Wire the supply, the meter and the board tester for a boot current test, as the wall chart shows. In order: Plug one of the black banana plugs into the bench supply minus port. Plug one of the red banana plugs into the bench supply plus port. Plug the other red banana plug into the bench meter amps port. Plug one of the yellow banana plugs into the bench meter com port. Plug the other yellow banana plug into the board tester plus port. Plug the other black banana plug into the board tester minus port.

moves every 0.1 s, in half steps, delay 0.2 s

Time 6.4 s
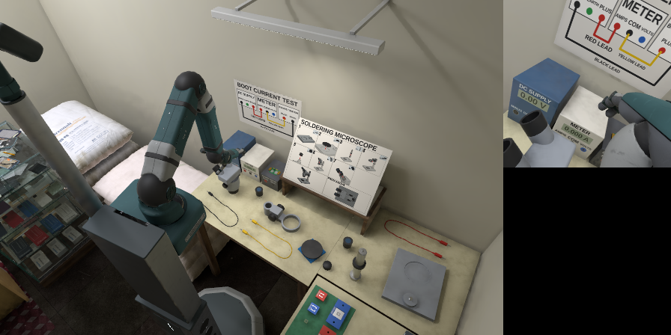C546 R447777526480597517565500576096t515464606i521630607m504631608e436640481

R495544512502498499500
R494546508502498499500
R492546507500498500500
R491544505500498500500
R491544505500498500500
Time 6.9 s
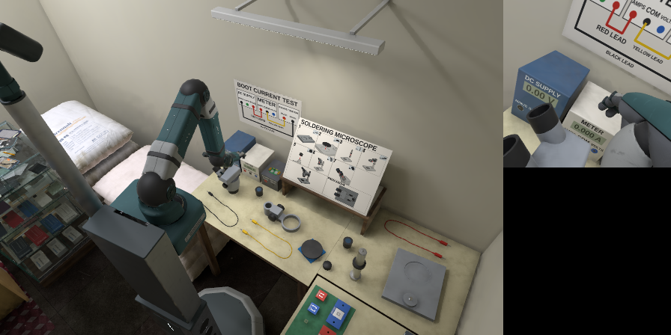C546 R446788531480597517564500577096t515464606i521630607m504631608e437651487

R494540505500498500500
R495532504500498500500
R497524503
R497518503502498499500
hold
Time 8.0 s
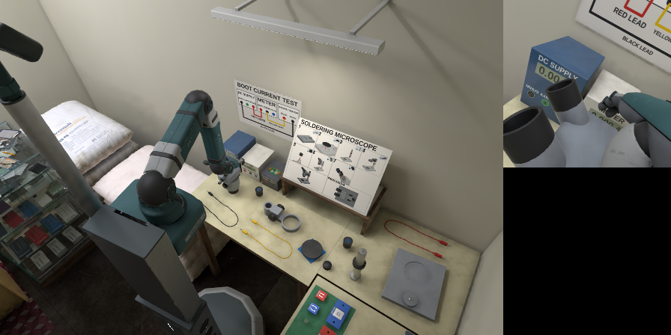C546 R443801532480597516562500579096t515464606i521630607m504631608e436664491

R500496500t500498497i500494504m500494504
Rt500497497i500494504m500494504
Ri500495504m500494504
Ri500496503m500495504
Ri500496503m500495503
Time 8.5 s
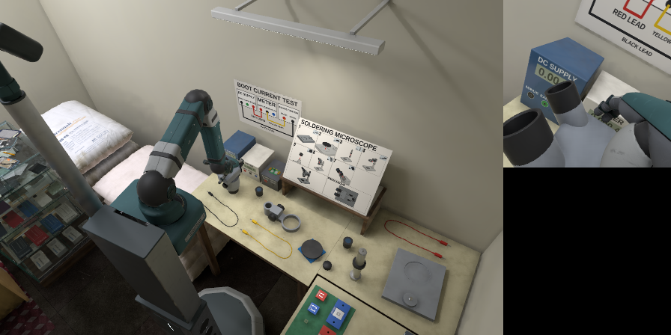C546 R443800532480597516562500579096t515465608i521620615m504622616e436663491

Ri500495503m500495503
Ri500495503m500495503
Ri500495503m500496503
Ri500496503m500496503
Ri500496503m500495503
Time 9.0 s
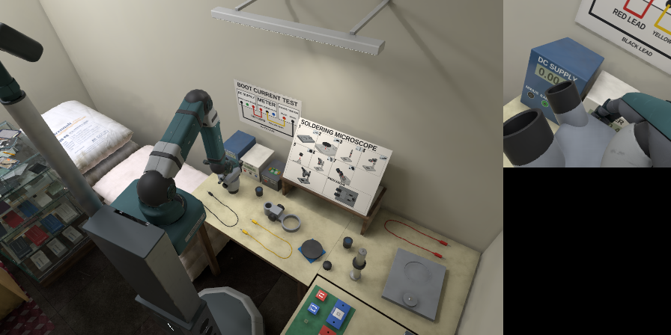C546 R443800532480597516562500579096t515465607i521613620m504614621e436663491

Rm500495503
Ri500498500m500494501
Rm500494500
Ri500499500m500495500
Rm500494501
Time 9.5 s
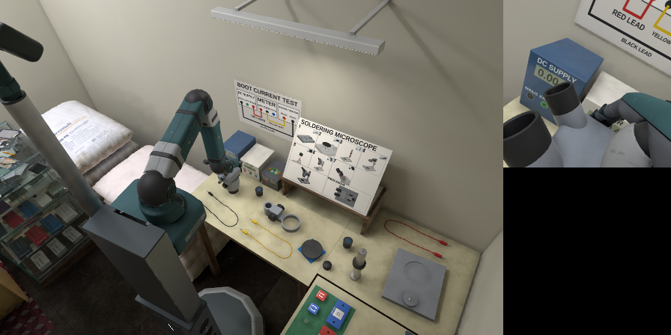C546 R444800533480597516562500579096t515465607i521611622m504606625e436663491

Rm500494501
Rm500495500
Rt500506504i500490503m500498500
Rt500516510i499482505m500493500
Rt501526514i499474505m500488500
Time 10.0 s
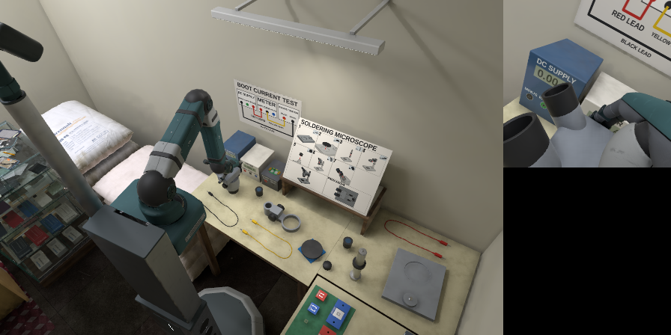C546 R444800533480597517562499579096t515464607i521609623m504599626e436663491

Rt500525511i499477504
Ri499477503m500491500
Rt497518506i499478503
R497506497
R499502496t496517505
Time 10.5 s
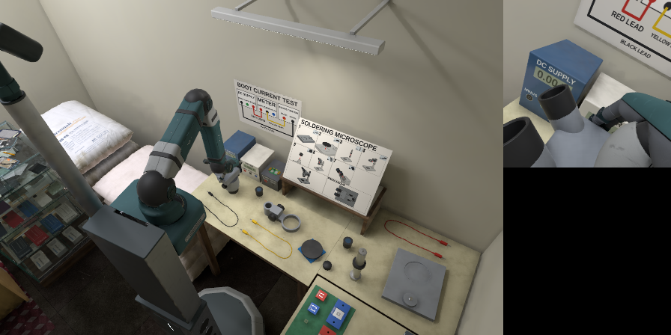C546 R444799533480597517562499579096t518475617i522601626m504594626e436662491

R499498496
R500496497
R499492498t497515504
R499486498
R500482500
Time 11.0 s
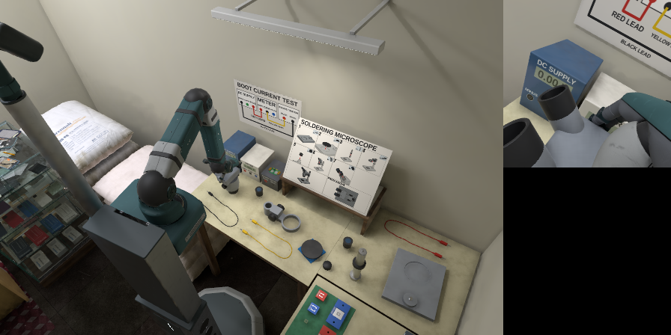C546 R443799533480597516562500579096t516476617i522601626m504595626e436661491

R500478500t498513504i499477503m501490500
R499480498
R499482498
R500478500
R500480500t499512504i498477503m501491500
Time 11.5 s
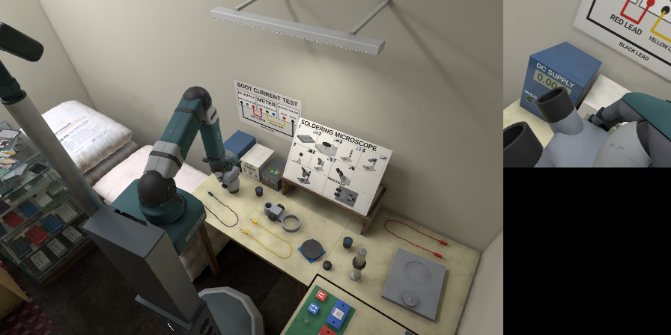C546 R443797532480597516562500579096t514476617i522600626m504594626e436659490

hold
hold
Rt499511503
hold
hold
hold
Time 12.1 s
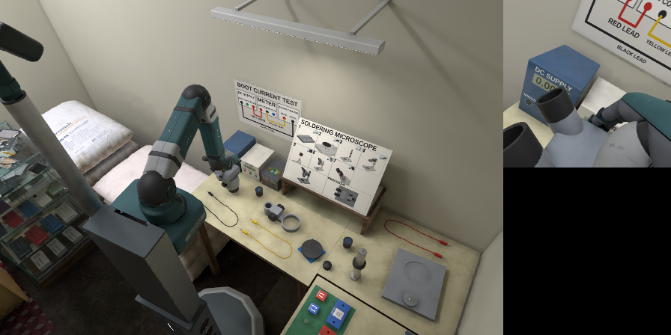C546 R443794532480597516562500579096t514476617i522600626m504594626e436657489

Rt499509503
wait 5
R496492498
Rt500509503i498476503
hold
hold
R500490500
R500488500
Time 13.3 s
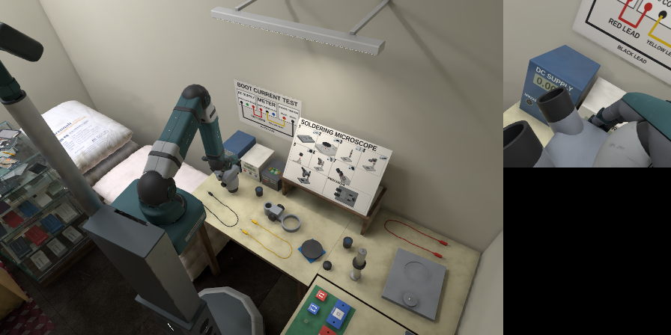C546 R443794532480597516562500579096t516475617i521600626m504594626e436657489

R499484498
R499482498
R500480500i499475503
R500482500
R499484498
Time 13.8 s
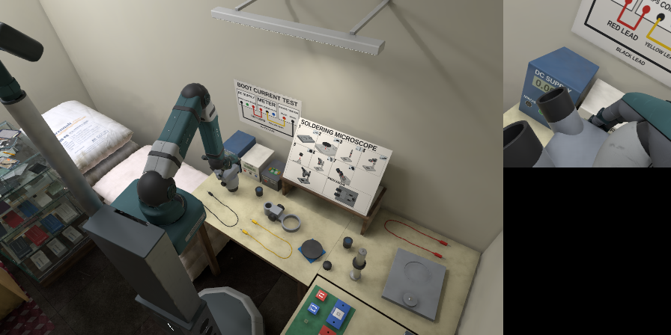C546 R443792532480597516562500579096t516475617i521600626m504594626e435655489

R499486498
hold
hold
hold
hold
Rt498510503m501492501
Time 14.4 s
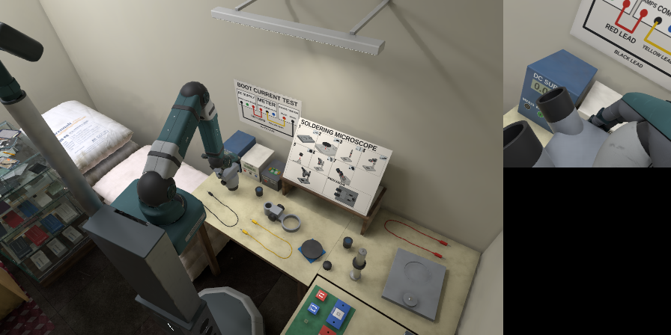C546 R443791532480597516562500579096t516475617i521600626m504594626e435653488

hold
hold
R497486497
R496476495
R498466494498500501500
R499460493t498510503i499474503m500491500
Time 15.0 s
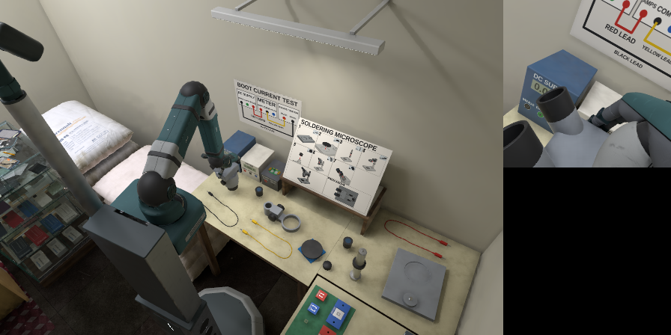C546 R443790532480597516562500579096t515475617i521600626m504594627e435653488

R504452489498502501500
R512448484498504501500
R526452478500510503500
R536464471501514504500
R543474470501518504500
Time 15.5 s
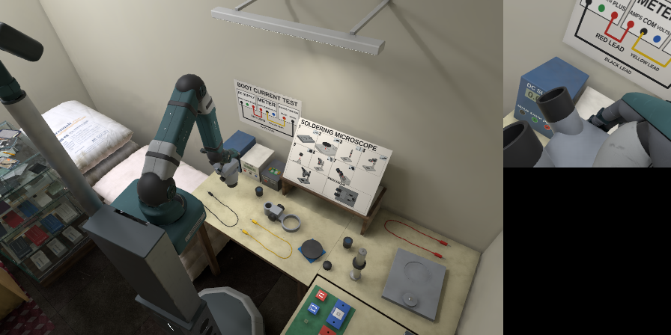C546 R445780529480597516563501577096t515475617i521599626m504594627e435644484

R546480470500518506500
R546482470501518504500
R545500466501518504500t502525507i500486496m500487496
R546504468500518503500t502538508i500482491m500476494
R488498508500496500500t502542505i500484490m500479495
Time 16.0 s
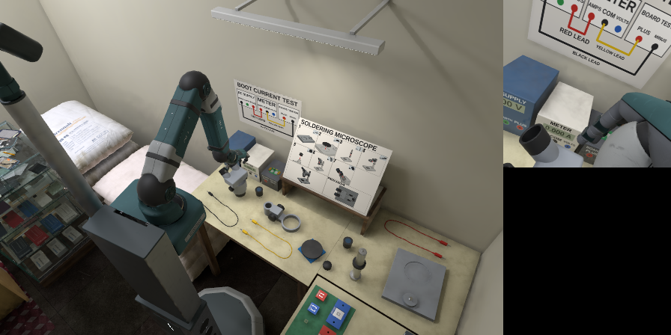C546 R456774522479596520575502566077t514485620i520571629m504585627e441637477

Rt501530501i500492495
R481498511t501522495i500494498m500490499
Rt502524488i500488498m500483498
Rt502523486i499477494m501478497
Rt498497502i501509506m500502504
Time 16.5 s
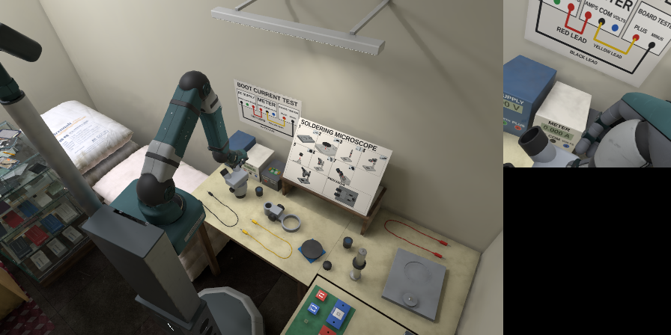C546 R456774522479596521575502566004t517536624i520552620m504558622e441637477

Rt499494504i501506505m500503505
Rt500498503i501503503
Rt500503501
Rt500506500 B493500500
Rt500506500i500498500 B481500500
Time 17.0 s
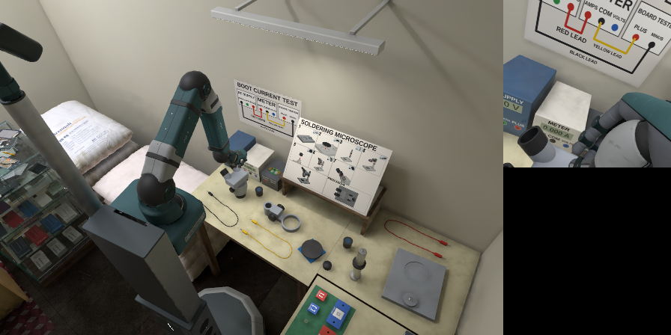C546 R456774522479596521575502566001t515536624i522553626m504551626e441637477

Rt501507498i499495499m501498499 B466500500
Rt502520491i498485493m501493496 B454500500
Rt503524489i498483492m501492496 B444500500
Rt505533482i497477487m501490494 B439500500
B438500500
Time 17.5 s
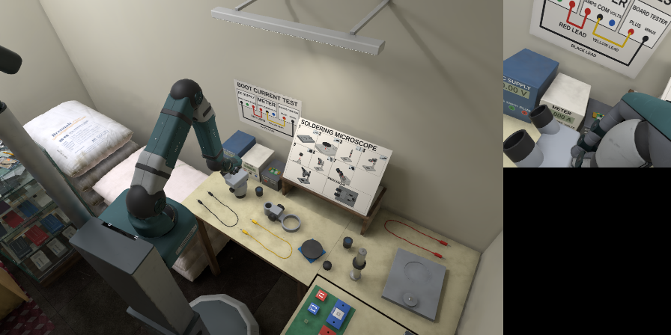C546 R449774508479596520575502566000t514543623i521550625m504548624e436637466

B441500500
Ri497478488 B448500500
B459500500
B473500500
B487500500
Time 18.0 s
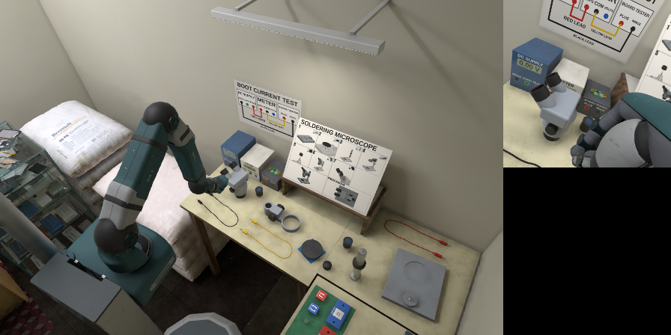C546 R435774481479596521575502566000t515544623i522549625m507548624e422637438

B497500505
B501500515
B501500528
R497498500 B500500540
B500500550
